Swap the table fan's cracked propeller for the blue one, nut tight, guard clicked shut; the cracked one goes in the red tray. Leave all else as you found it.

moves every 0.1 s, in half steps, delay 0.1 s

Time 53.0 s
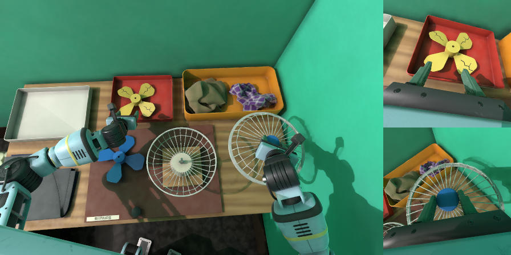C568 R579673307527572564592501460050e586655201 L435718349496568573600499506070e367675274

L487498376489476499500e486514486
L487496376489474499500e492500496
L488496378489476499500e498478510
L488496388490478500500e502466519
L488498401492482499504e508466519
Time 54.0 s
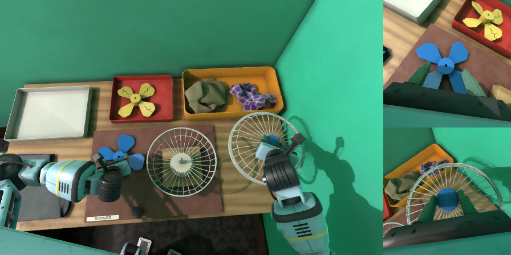C568 R579673307527572564592500460050e586655201 L430717302477577560593500536074e366668277

hold
hold
hold
L496518511500500500491e500494503
L493538524e498490504
L492542525e497496500
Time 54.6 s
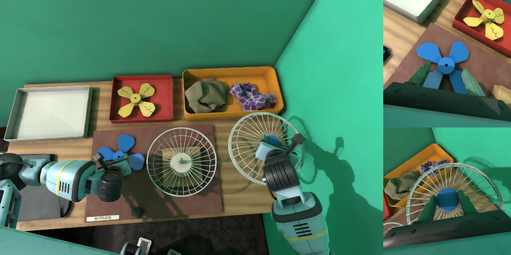C568 R579674307527572564592500460050e586655202 L430718303477577560593500536066e366668277

L492534519e497504497
L493530514
L495524512
L498512507
hold
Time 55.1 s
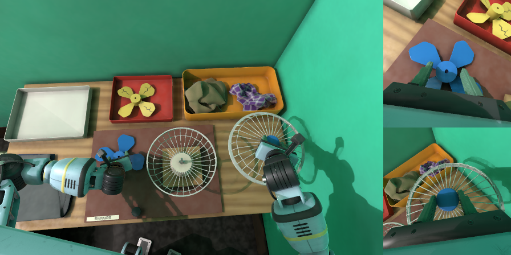C568 R579673307527572564592500460050e586656202 L428728308477577560593500536065e366668277

hold
L500500500500500500472
hold
hold
hold
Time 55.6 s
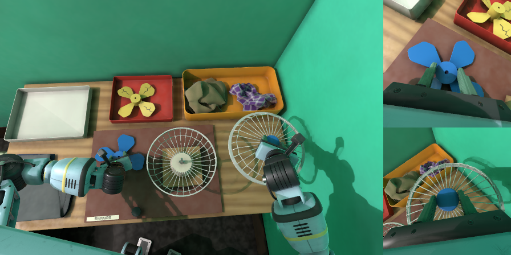C568 R579674307527572564592500460050e586656202 L428728308477577560593500536048e366669277

hold
hold
L500474500
L500446500500502497500
L498416501501512494500
L497398503502524490500e450442492
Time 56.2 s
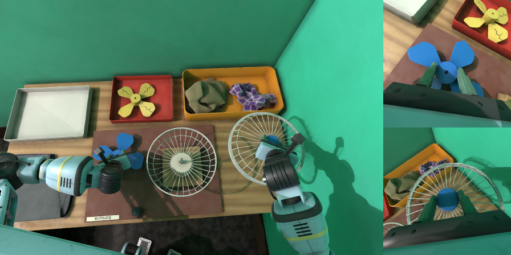C568 R579674307527572564592501460050e586656202 L428718308481577561595498532048e362664277

L504390505503542487500e432432481
L514396501501558486500e420436465
L529412497500568487500e429446460
L546426493498574491500
L568444488499582496500
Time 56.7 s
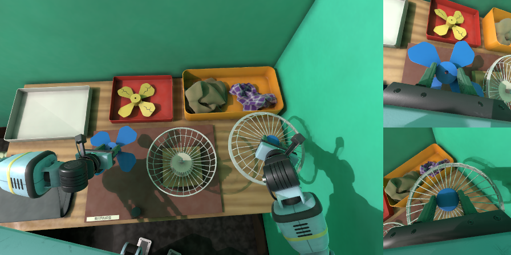C568 R579673307527572564592500460050e586655201 L434691308523577559597488478048e344648269

L585458484501588502500
L598472481504592505500
L607482476507594505500e544480534
L609490475510590502500e560480541
L607494476510586502500e572490544
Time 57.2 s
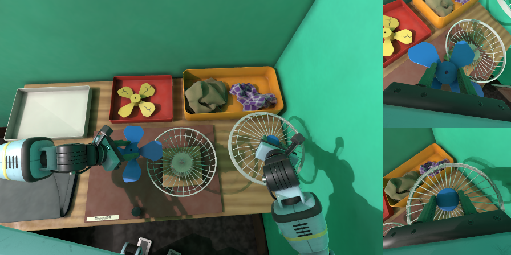C568 R579673307528572564592500460050e586655202 L460684302558577526547494412048e352643275

L603498475510580502500e582502544
L601496474508574501500e594506542
L583498478504560499500e584510532
L555496486503538497500
L528496493502518499500
